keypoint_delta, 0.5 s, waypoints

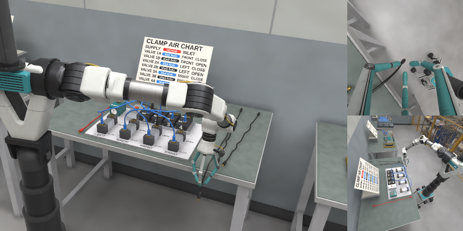R 169 983 1180, -9 97 -22, -97 -13 -19, 30, tips 0 -22 199, 18 10 199, -18 10 199. Base. Camera 1803, 2 48 87, 100 -5 0

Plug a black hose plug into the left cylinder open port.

R502538487494503524502506527t500503500i498499500m503498500 B500500500
